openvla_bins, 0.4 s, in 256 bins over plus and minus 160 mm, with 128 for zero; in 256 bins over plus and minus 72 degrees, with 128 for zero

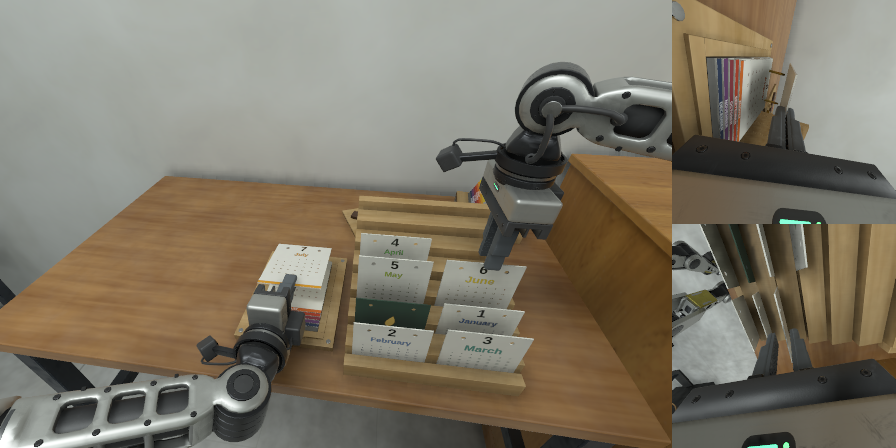R 218 43 432, 0 81 59, 13 -58 80, 18. L -79 102 528, 13 -47 87, 2 -88 -47, 1. Base. Head -21 37. Camera 476, 0 -80 -60

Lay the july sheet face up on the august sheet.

128 134 133 128 128 128 42 128 133 132 128 128 128 0 128 128 128 128 128
